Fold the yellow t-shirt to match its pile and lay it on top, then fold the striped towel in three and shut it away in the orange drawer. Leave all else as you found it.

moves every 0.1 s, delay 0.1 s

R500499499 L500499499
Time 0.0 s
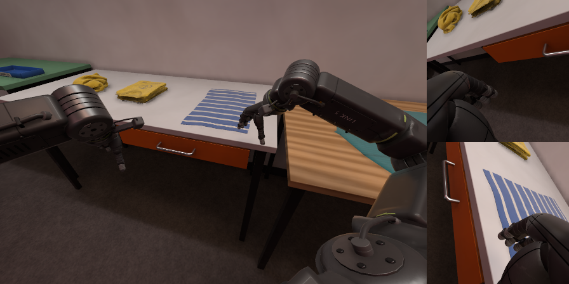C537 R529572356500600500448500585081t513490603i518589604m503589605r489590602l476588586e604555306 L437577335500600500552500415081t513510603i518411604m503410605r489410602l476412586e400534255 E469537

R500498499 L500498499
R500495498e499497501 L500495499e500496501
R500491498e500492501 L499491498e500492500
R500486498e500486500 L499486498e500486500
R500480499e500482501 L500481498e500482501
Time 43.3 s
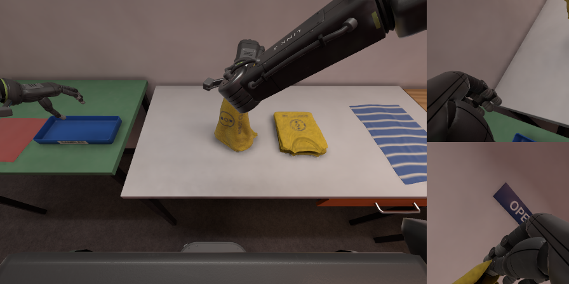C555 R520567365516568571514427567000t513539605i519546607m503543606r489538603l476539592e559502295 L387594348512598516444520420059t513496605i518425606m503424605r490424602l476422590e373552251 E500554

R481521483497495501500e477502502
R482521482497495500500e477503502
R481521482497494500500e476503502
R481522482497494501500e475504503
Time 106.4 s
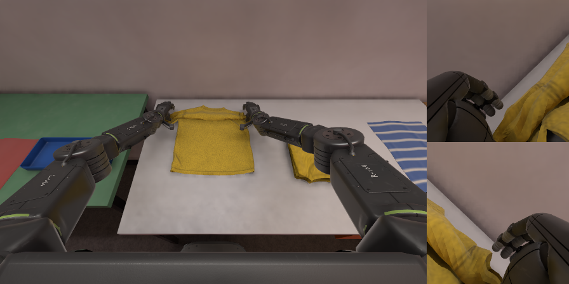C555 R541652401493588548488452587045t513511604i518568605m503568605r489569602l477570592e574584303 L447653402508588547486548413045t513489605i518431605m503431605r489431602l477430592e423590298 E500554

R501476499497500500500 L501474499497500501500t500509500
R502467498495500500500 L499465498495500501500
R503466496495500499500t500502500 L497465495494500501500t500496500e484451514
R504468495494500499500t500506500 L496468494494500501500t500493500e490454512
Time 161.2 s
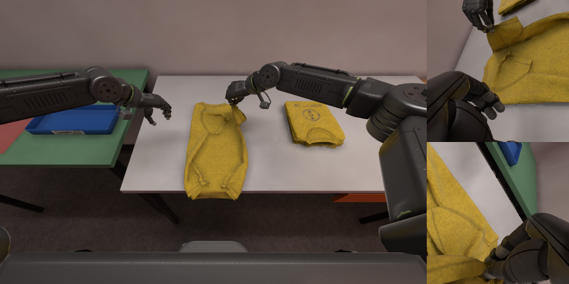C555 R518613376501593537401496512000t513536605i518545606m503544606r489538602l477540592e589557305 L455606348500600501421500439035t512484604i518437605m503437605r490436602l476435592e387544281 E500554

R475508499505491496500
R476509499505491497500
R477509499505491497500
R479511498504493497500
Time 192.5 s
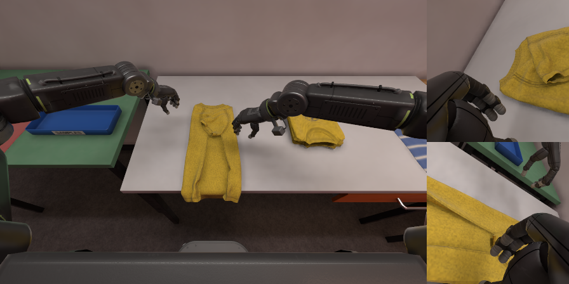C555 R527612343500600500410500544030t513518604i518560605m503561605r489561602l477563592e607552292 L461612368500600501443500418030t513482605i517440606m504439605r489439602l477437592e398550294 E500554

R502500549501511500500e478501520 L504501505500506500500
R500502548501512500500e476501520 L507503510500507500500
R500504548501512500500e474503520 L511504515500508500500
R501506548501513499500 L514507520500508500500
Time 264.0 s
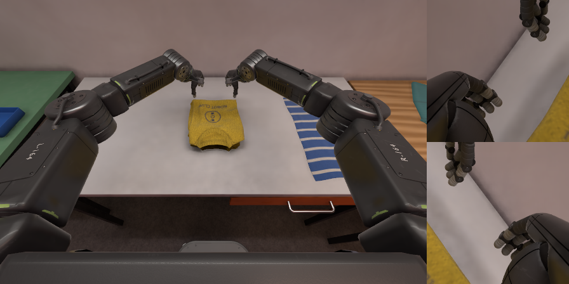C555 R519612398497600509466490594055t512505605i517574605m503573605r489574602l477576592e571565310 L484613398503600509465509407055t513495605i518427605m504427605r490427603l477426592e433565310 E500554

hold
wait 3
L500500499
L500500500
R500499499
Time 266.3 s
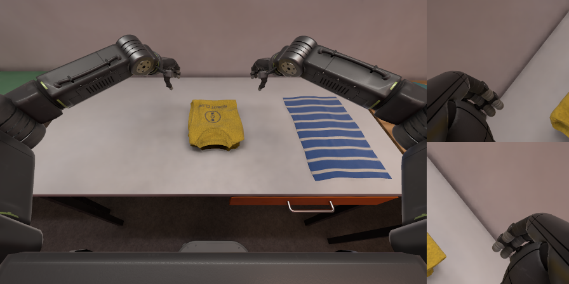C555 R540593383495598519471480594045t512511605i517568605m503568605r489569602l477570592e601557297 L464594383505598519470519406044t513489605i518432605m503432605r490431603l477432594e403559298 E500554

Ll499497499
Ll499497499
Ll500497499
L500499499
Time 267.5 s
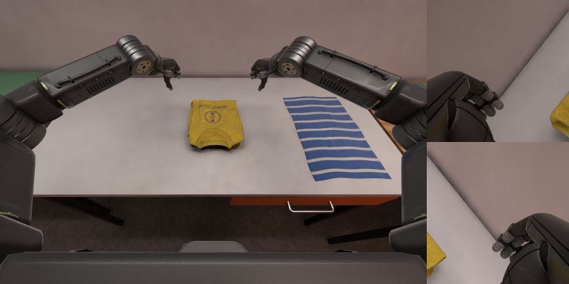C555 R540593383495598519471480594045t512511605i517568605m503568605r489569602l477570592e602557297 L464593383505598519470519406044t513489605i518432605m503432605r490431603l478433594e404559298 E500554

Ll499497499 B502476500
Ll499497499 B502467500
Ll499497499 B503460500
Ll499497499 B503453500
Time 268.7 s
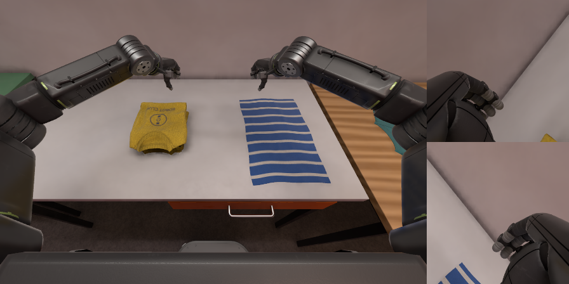C555 R540593383495598519471480594045t512511605i517568605m503568605r489569602l477570592e604557297 L464593383505598518470519406044t513489605i518432605m503432605r490431603l478433594e407559298 E500554

Ll499497499 B505432500
Ll499497499 B504435500
Ll499497499 B504439500
Ll499497499 B504443500
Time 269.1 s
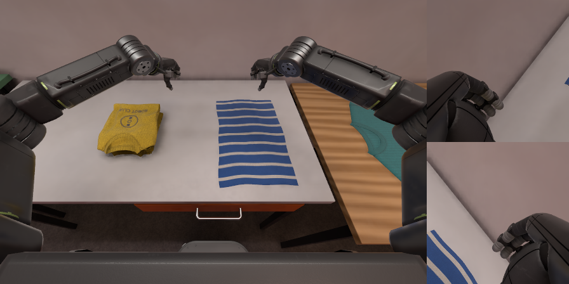C555 R539593382494598519471480594045t512511605i517568605m503568605r489569602l477570592e603557297 L464593383505598518470519406044t513489605i518432605m503432605r490431603l478433594e406559298 E500554

Ll499497499 B504449500
Ll499497499 B503455500
Ll499497499 B503462499
Ll500497499 B502470500
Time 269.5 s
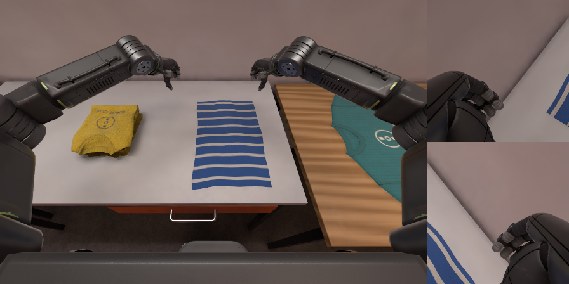C555 R539593382494598519471480594045t512511605i517568605m503568605r489569602l477570592e602557297 L464593383505598518470519406044t513489605i518432605m503432605r490431603l477433594e404559298 E500554

Ll500497499 B502478500
Ll499497499 B501486500
Ll499497499
Ll499497499
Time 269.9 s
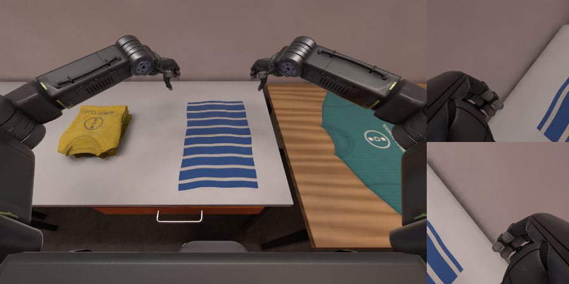C555 R539593382494598519471480594045t512511605i517568605m503568605r489569602l477570592e600557297 L464593383505598518470519406044t513489605i518432605m503432605r490431603l478433594e402559297 E500554

Ll499497499
Ll499497499
Ll499497499
Ll499497499
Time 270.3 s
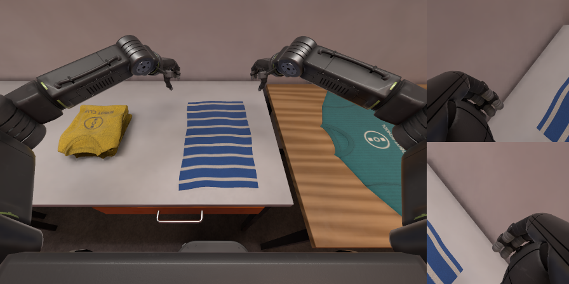C555 R540593383495598519471480594045t512511605i517568605m503568605r489569602l477570592e601557297 L464593383505598519470519406044t513489605i518432605m503432605r490431603l477433594e404559298 E500554

Ll500497498
hold
hold
R496503511497503499500t500502500i500499500r500497500l500497500 L504503510497498500500t500498500i500501500r500503500l499497498
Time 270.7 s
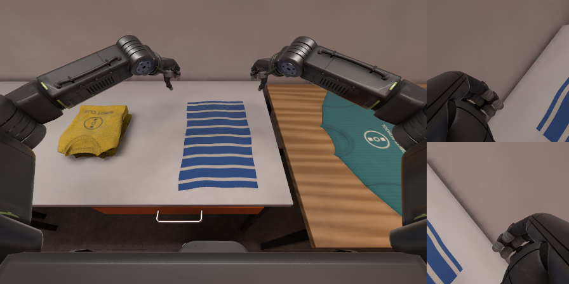C555 R540593382495598519471480594045t512511605i517568605m503568605r489569602l477570592e601557297 L464593383505598519470519406044t513489605i518432605m503432605r490431603l478433594e403559298 E500554

R493506524495505499500t501511499i500494500m500497500 L509506522495495501500t501489499i500506500m500503500l499499498
R490509534493507499500t500503500i500498500m500499500l500498500 L513509531493493501500t500497500i500502500m500501500l499496498
R489510536493507499500t501512498i500493499m500496499 L514510533493493502500t501488498i500507499m500504499l499500498
R489510535492508498500t500496500i500502500m500499500 L514509533493493502500t499504500i500499500m500501500l499499499
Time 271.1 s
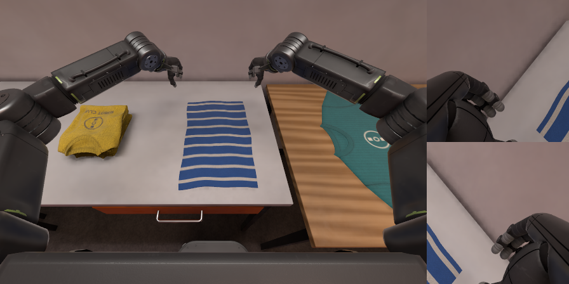C555 R537595391496599513477487596036t513517604i517564605m503567605r489566602l477568592e589557304 L467596391504599512476513404036t513483604i518436605m503434605r490434603l477431592e415559304 E500554

R489509534493508498500 L513508532493493502500l500501500
R489508533493508498500 L513508531494492502500m500499501
R490509532494507498500i500501500 L512508530494493502500
R492507522496505499500 L509506520496495501500
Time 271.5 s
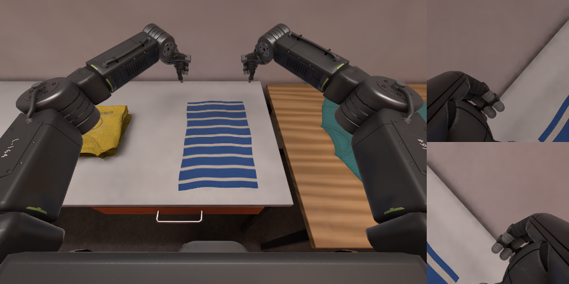C555 R534599403499600503485497599039t513514604i517566605m503566605r489566602l477568592e567556311 L472599403501600503484503401039t512486604i518435605m503434605r490434603l477432592e436557311 E500554

L505504509498497501500
hold
hold
hold
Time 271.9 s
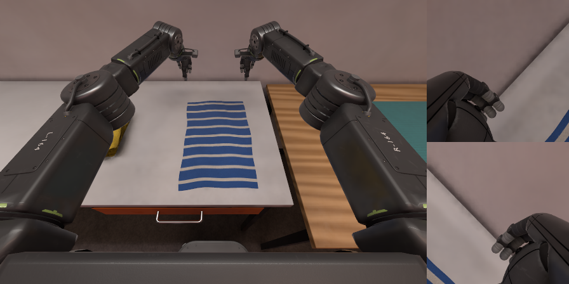C555 R532601408500600500488500599040t513513604i517565605m503566605r489566602l477568592e559556312 L473601407500600499487499401039t512487604i518435605m503434605r490434603l477432592e446556312 E500554

hold
R500502498 L500502497
R500508498e493508501 L500508497e502509500
R500516497e494516501 L499516496e502517500
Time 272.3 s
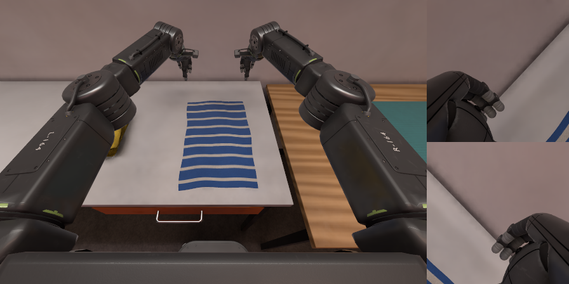C555 R532601408500600500488500599040t513513604i517565605m503566605r489566602l477568592e558556312 L473601407500600500487500401039t512487604i518435605m503434605r490434603l477432592e446557312 E500554

R500524497e494523500 L499524497e503524500
R500529497e494527500 L499529497e504528500
R500527497e494526500 L500527497e505526500
R500521497e495523500 L500521497e504522500
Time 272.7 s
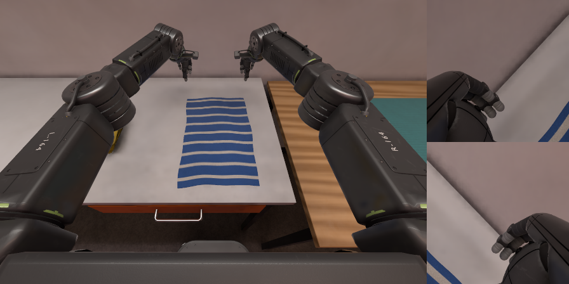C555 R532602408500600500488500599040t513513604i517565605m503566605r489566602l477568592e558558313 L473603407500600500487500401039t512487604i518435605m503434605r490434603l477432592e446558312 E500554

R500520496e496523500 L500520497e504522500
R500522496e495524500 L500521497e504523500
R500523496e495525500 L500523497e504524500
R500521497e495523500 L500521497e504522500
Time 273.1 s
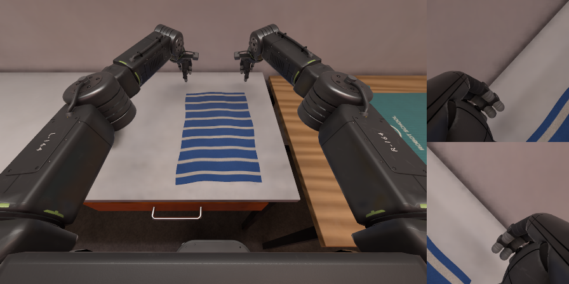C555 R532602408500600500488500599040t513513604i517565605m503566605r489566602l477568592e558558313 L473603407500600500487500401039t512487604i518435605m503434605r490434603l477432592e446558312 E500554

R500519497e495520500 L500519497e503520500
R500520497e495521500 L500519497e503521500
R500521497e495523500 L499521497e503524500
R500520497e496523500 L499520497e503524500
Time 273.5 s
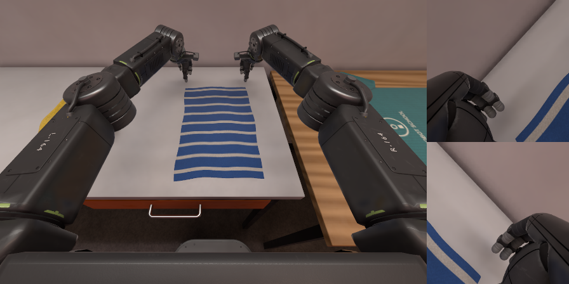C555 R532602408500600500488500599040t513513604i517565605m503566605r489566602l477568592e558557313 L473602407500600500487500401039t512487604i518435605m503434605r490434603l477432592e446558312 E500554

R500514497e496519500 L500515497e503519500
hold
L500501497
hold
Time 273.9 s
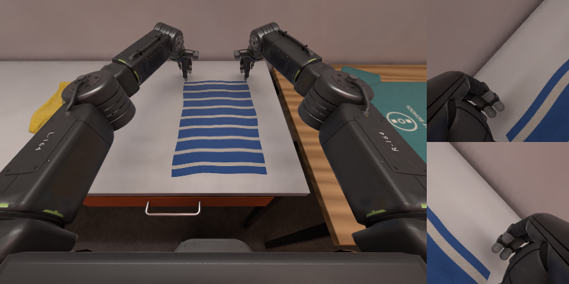C555 R532601408500600500488500599040t513513604i517565605m503566605r489566602l477568592e558556312 L473601407500600500487500401039t512487604i518435605m503434605r490434603l477432592e446556312 E500554

hold
hold
R501506497 L500506497
R501512497 L500512496
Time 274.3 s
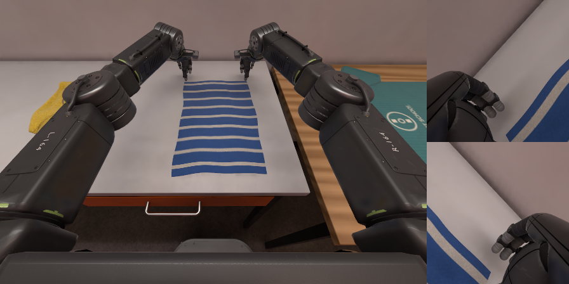C555 R532601408500600500488500599040t513513604i517565605m503566605r489566602l477568592e558556313 L473601407500600500487500401039t512487604i518435605m503434605r490434603l477432592e446557312 E500554

R501517497 L500517496
R500518497 L500518497
R500518497 L500519497
R500517497 L500518496
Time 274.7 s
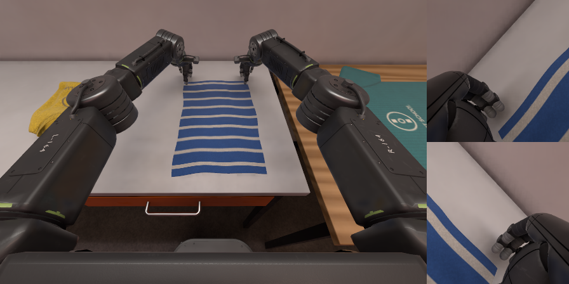C555 R532607408500600500488500599040t513513604i517565605m503566605r489566602l477568592e558560312 L473607407500600500487500401039t512487604i518435605m503434605r490434603l477432592e447560312 E500554

R500512496 L500512496
hold
hold
hold
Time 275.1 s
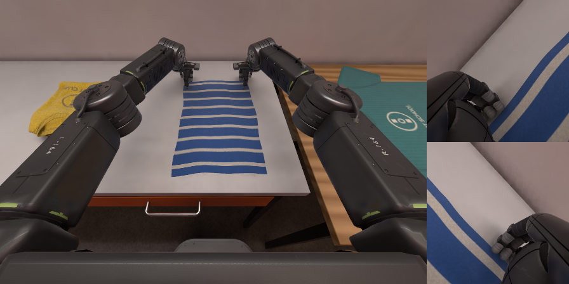C555 R532611408500600500488500599040t513513604i517566605m503566605r489566602l477568592e557561312 L473611407500600500487500401039t512487604i518435605m503434605r490434603l477432592e448561312 E500554

hold
R500500498t500505500i500495500m500495500r500495500l500494500 Lt500495500i500505500m500505500r500506500l500504500
hold
Rr500495500l500495500 Li500505500m500505500r500506499l500504500
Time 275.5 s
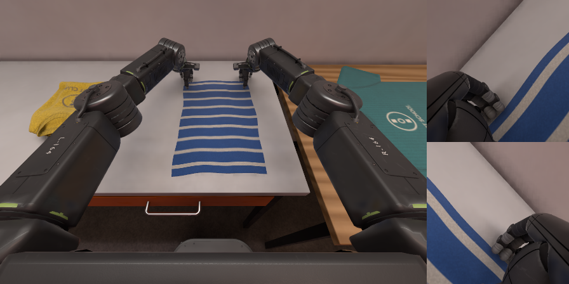C555 R532611408500600501488499599033t513516604i517562605m503562605r489563602l477563592e557561312 L473611407500600500487500401034t512484604i518438605m503438605r490438603l477435592e448561312 E500554

Rt500504500i500496500m500496500r500495500l500495500 Lt501496500i500506500m500505500r500506499l500504500
Ri500496500m500496500r500495500l500495500 Lt501496500i500506500m500505500r500506500l500504500
Rt500504500i500496500m500496500r500495500l500495500 Li500506500m500505500l500504500
Rt500504500i500496500m500496500r500494500l500495500 Lt500496500i500506500m500505500r500504500l500504500
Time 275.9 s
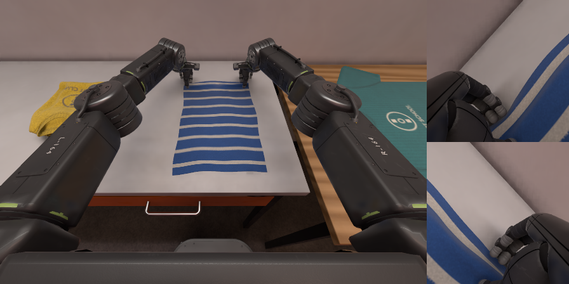C555 R532611408500600501488499599026t513519604i517558605m503558605r489557602l477558592e557561313 L474611407500600500487500401025t512481604i518444606m503443605r490445602l477439592e448561312 E500554

Rt500504500i500496500m500496500r500495500l500495500 Lt500496500i500506500m500505500r500505500l500505500
Rt500504500i500496500m500496500r500494500l500495500 Lt500496500i500506500m500505500r500505500l500505500
Rt500505500i500495500m500496500r500494500l500495500 Lt500495500i500507500m500505500r500505500l500505500
Ri500495500m500496500r500494500l500495500 Lt500495500i500507500m500506500r500505500l500505500
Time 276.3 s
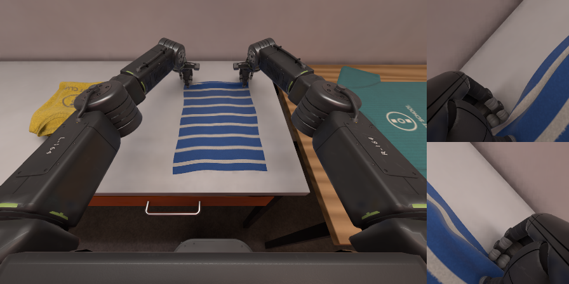C555 R532611408500600500488500599017t513524605i517553605m503553605r489550602l476552592e557561313 L474611407500600500487500401015t512477604i518451606m503449606r490451602l477445592e448561312 E500554

Rt500505500i500495500m500496500r500494500l500495500 Lt500495500i500507500m500506500r500505500l500505500
Rt500505500i500495500m500496500r500494500l500495500 Lt500495500i500508499m500506500r500505500l500506500
Rt500505500i500495500m500496500r500494500l501495500 Lt500494500i500508498m500506500r500505500l500506500
Rt499506500i500495500m500495500r500494500l501495500 Lt500493500m500506500r500506500l500506500
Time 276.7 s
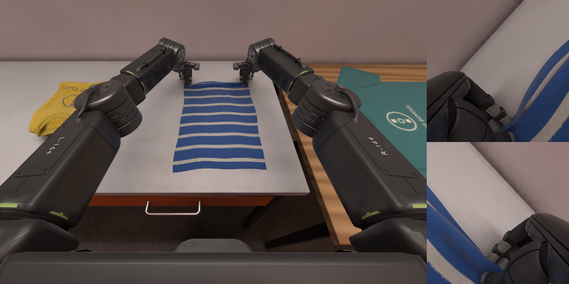C555 R532611408500600500488499599007t513528605i517547606m503548605r489543603l476545592e556561313 L474611407500600500487500401005t512474605i518457606m503456606r490457602l477452592e448561312 E500554

Rt499506500i500494500m500495500l501495500 Lt500497499i499503499r500505500l500506500
Rt500506499i500494499m500495500l500496500 Lt501489497i499505498m500504498l500506500
Rt500507499i500494498m500495500 Lt502482495i499508497m500506497
Rt500505499i500494498m500494500 Lt502478493i499510495m501507496
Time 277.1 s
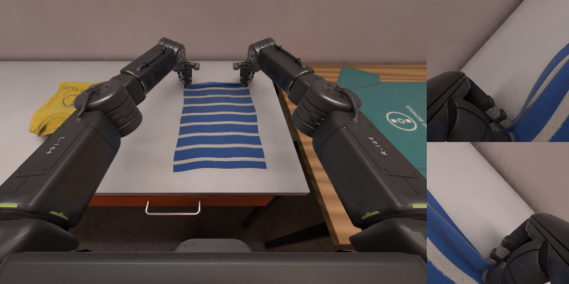C555 R532611408500600501488499599001t513530606i518544606m503544606r489539603l477540592e556561313 L474611407500600500487500401002t512474605i518460605m503458606r490461603l476459592e448561312 E500554

Rt500504499i500498500m500496500
Rt500511496i499494498m500497498 L499502498i498509496
Rt500518494i499491496m501497497
Rt501522492i499489496m501496497
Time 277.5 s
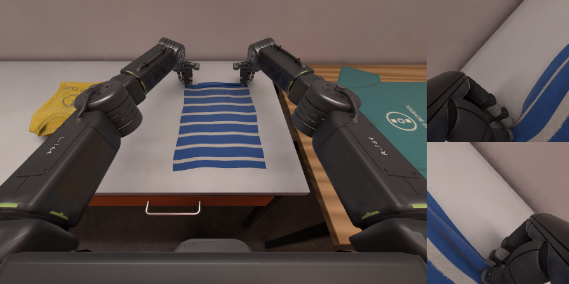C555 R532611408500600501488499599000t513530606i518542606m503541605r489538603l477540592e556561313 L474611407500600500487500401000t512471605i520461605m504458606r490461602l477460592e448561312 E500554

hold
hold
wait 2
R502494497502500500500 L500495496502500500500
R503488495503501500500 L501489494504500500500
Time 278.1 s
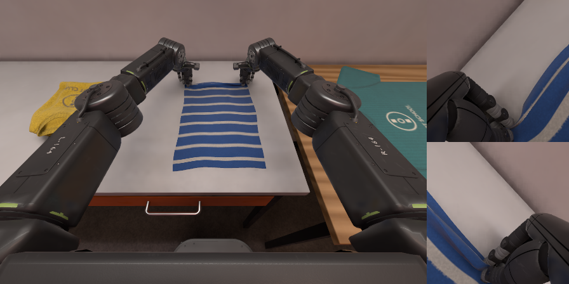C555 R532611408500600501488499599000t514531606i519543606m504542605r489538603l477540592e557561313 L474611407500600500487500401000t512471605i520461605m504458606r490461602l477460592e447561312 E500554

R503483493505500500500 L501484492505500499500
R503481491505500501500 L500482490506500499500
R503482490505500501500 L500482490506500499500
R502483490505500501500e523494495 L500483490506500499500
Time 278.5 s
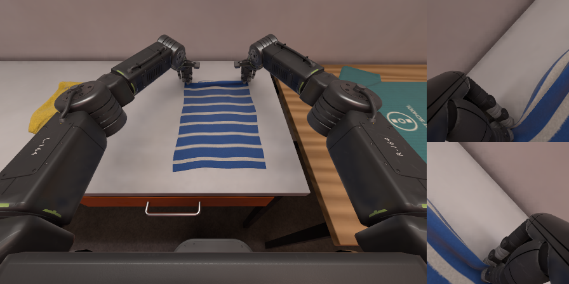C555 R533606406500600506489494599000t514531606i519543606m504542606r489538603l477540592e568560311 L474606405501600506487506401000t512471605i520461605m504458606r490461602l477460592e436561311 E500554

R501485489506500500500e523493495 L500485489506500499500e478496496
R500486487507500501500e524494494 L499485487507500499500e475495495
R500486485508500501500 L499485484507500499500e474495493
R500486483508500501500 L499486482507500498500e475497493
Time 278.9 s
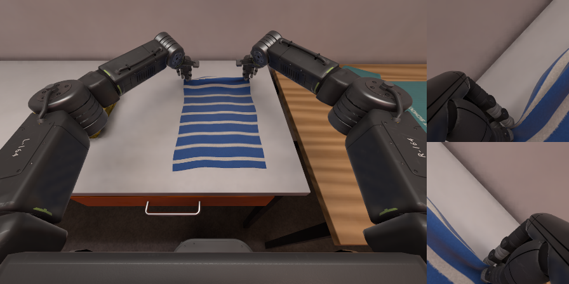C555 R533600403499599514489486598000t514531606i519543606m504542606r489538603l477540592e578557309 L474600402501599515488515402000t512471605i520461605m504458606r490461602l477460592e426559309 E500554

R500487481508500501500 L499487481508500498500
R500488480508500501500 L498488481508500499500
R500489480508500501500 L499489480508500499500
R500490479508499501500 L499490480507500499500
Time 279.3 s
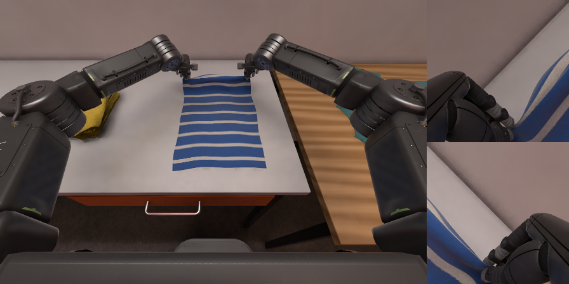C555 R533595397498597524490476597000t514531606i519543606m504542606r489538603l477540592e587557305 L474596396503597524488524404000t512471605i520461605m504458606r490461602l477460592e417558306 E500554

R500493479507499501500 L499493480508500499500
R500495480507500501500 L499496480508501499500
R500498480507500501500 L499498480507501499500
R500500481507500501500 L499499481507500499500
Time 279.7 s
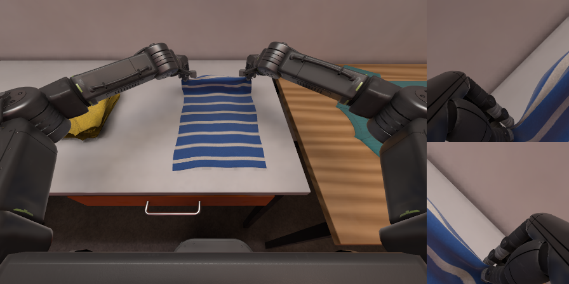C555 R533593391497594533490467594000t514531606i519543606m504542606r489538603l477540592e594558302 L474593389504594534488534407000t512470605i520461605m504458606r490461602l477460592e411560302 E500554

R500501480507500501500 L499500480506500499500
R500502480507500501500e512505491 L499502480506500499500
R500501480507500501500 L500502480506500499500
R500502480506500501500 L499502480507500499500
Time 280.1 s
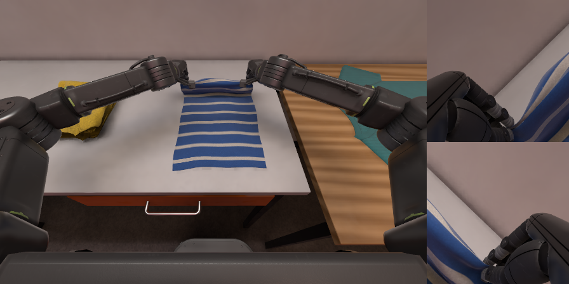C555 R533593384496591541490458590000t514531606i519543606m504542606r489538603l477540592e599560298 L474594383505591541489541410000t512470605i520460605m504458606r490461602l477460592e406563299 E500554

R499503479506500501500 L499502479507500499500
R500503479506500501500 L499502479507500499500
R500503479507499501500 L500503479506500499500e490507491
R501503479507500500500 L500504480506500499500e490506491
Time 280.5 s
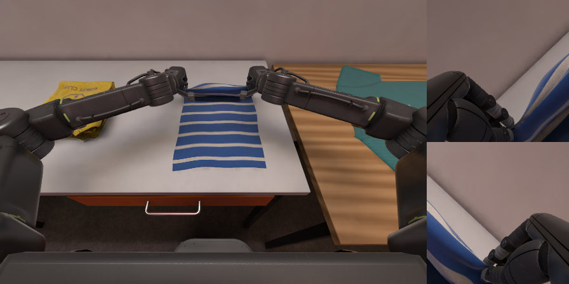C555 R533594377495587548491451587000t514531606i519543606m504542606r489538603l477540592e603564294 L474594376506587549489549414000t512470605i520460605m504458606r490461602l477460592e402567295 E500554

R500503479507500500500 L500504480506500499500
R499503480506500501500 L500504479507500499500
R499505480506500501500 L500505479507500499500
R500505480506500501500 L499506479506500499500
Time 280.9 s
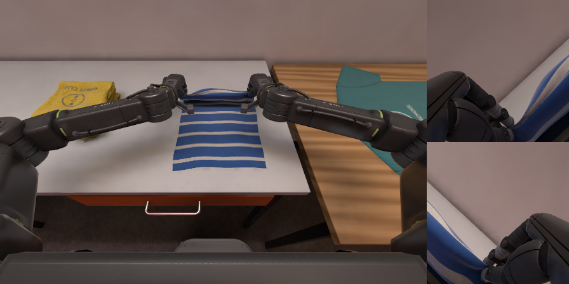C555 R533595371494583555491444583000t514531606i519543606m504542606r489538603l477540592e605567291 L474596369507583556490556418000t512470605i520460605m504458606r490461602l477460592e399570292 E500554

R500507479507500501500 L499507480506500499500
R500508479507499501500 L499509480506500500500
R500510479506500501500 L499511479507500500500
R500511480506500500500e504509492 L500512479507500499500
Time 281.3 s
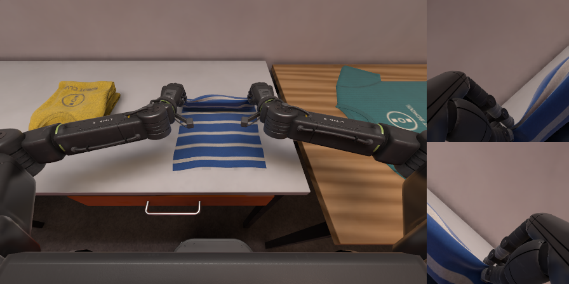C555 R533598364493578562492438578000t514531606i519543606m504542606r489538603l477540592e608572287 L474598363508578562490562422000t512470605i520460605m504458606r490461602l477460592e397574288 E500554

R499513480506500500500 L500513479506500499500
R500514479507500500500 L499513480506500499500
R500515479507500501500 L499514480506500499500e496510491
R500514480506500501500 L499514480506500499500
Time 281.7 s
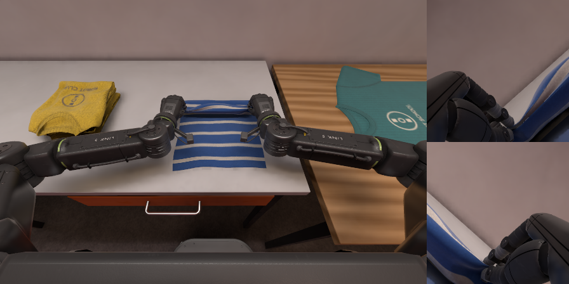C555 R533603357493573568492432573000t514531606i519543606m504542606r489538603l477540592e609576284 L474603356509573568491568428000t512470605i520460605m504458606r490461602l477460592e395579285 E500554

R500510487 L500510486
R500505493 L500505493502500500500
R500501498501500500500 L500501498
hold
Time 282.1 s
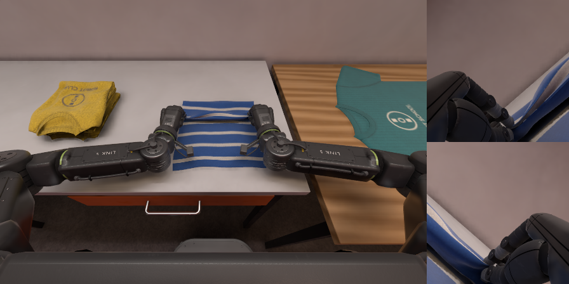C555 R533606353492570571492429570000t514531606i519543606m504542606r489538603l477540592e609578282 L474606352509570571492572431000t512470605i520460605m504458606r490461602l477460592e395581283 E500554

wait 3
R500500500 L499500500
L499500501
R500500500
hold
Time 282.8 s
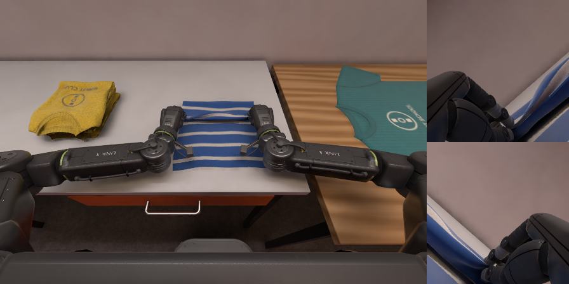C555 R533606353492570571492428569000t514531606i519543606m504542606r489538603l477540592e609578282 L474606352509570571491572431000t512470605i520460605m504458606r490461602l477460592e395581283 E500554

hold
R500500502501500500500 L500500502502500500500
R500500505503500500500 L500500504503500500500
R500500507504500500500 L500501506504500499500
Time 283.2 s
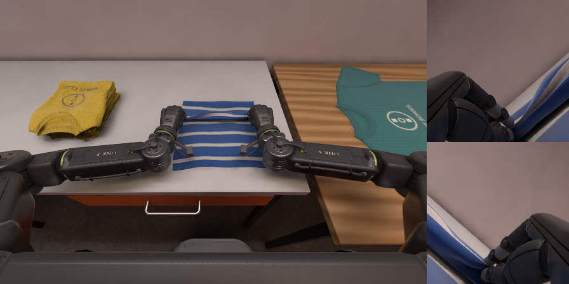C555 R533606354492569572492428569000t514531606i519543606m504542606r489538603l477540592e609579283 L474606353509569572491573432000t512470605i520460605m504458606r490461602l477460592e395581283 E500554

R500500507504500500500 L500501506504500499500
L500500504
L500499502
hold
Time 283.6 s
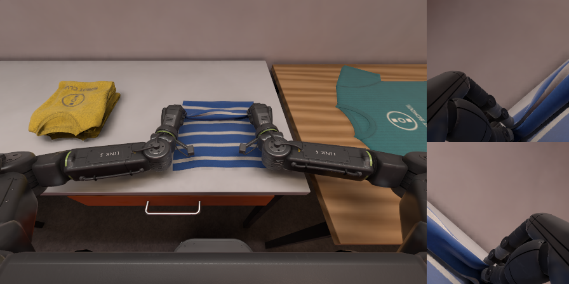C555 R533606356492567574493425566000t514531606i519543606m504542606r489538603l477540592e608579283 L474607355509566575492575434000t512470605i520460605m504458606r490461602l477460592e396582283 E500554

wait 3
Rt500516494i498493497m500498498r500503500l499502500 Lt502486495i497506497m499503498r499497500l499498500
Rt499503498i499504500m500508500r499510501l498510501 Lt501498498i498495500m499492499r499490501l498491501
Rt499488499i499516501m500518500r500520500l499519501 Lt501510499i499482501m499485499r499482501l499478500
Rt499484499i500520500m500514500r500521500l500520500 Lt501515500i499482501m500483500r500482500l501481500
